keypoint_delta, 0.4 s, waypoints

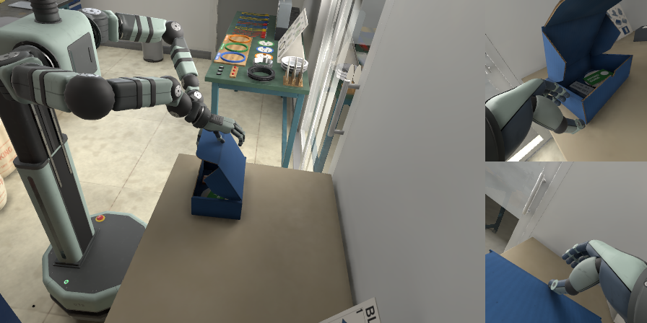R 16 575 826, 35 92 20, 94 -32 -15, 46, tips 13 11 104, 17 69 105, 3 69 105, -10 69 103. L -71 726 970, -13 81 -57, -92 12 38, 49, tips 13 -8 105, 17 -70 105, 3 -71 105, -10 -71 102. Base. Camera 1628, 6 62 78, 100 -9 0

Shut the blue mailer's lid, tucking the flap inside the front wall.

R505468505489503491491505509t501500500i500500500m500499500r500500500 L500502499494500502502500498i501500500r500500500 B500500500
